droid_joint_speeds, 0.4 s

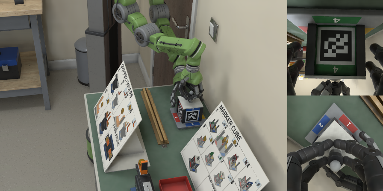R joints 32 3 54 52 127 139 -69, 481 -444 940, 0 0 -100, -96 27 0, 0, tips 18 -10 143, 18 5 141, -18 20 146, -18 -20 146. L joints -55 25 11 43 20 -22 -101, 466 -395 869, 42 -75 -50, 87 49 0, 118, tips 18 67 147, 18 -67 147, -18 -67 147, -18 67 147. Torso joints 776. Base. Camera 697 -1882 2025, -23 76 -60, 95 30 2

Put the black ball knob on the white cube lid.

[0.00, 0.00, 0.00, 0.00, 0.00, 0.00, 0.00, 1.00, 0.000, 0.003, -0.002, 0.000, 0.000, 0.000, 0.000, 0.001, 0.001, 0.000, 0.000, 0.001, 0.00, 0.00, 0.00, 0.00, 0.00, 0.00, 0.00, 0.30, 0.000, -0.028, 0.000, 0.000, 0.035, 0.000, 0.000, 0.035, 0.000, 0.000, -0.035, 0.000, 0.000, 0.000, 0.000, 0.000]
